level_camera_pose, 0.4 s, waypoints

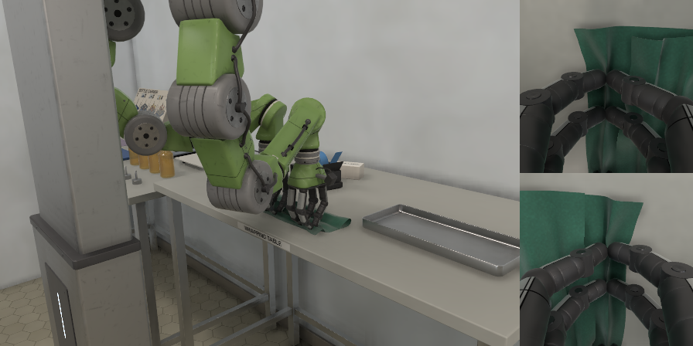R 99 426 1074, 0 100 0, -79 0 -62, 0, tips 18 -6 147, 18 9 147, -18 7 147, -18 -7 147. L 16 426 1183, 0 100 0, 79 0 62, 0, tips 18 7 146, 18 -8 146, -18 -7 147, -18 7 147. Base. Camera 1321, -1 27 96, 100 4 0
R525606519500600500421500438000t500500500i500500500m500500500r500500500 L504606546500600500579500562000t500500500i500500500m500500500r500500500 B500500500

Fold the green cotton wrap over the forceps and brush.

R525604519500600500421500438000t500518491i500475487m500475486r500525486 L504604546500600500579500562001t500486492i500521488m500525486r500475486
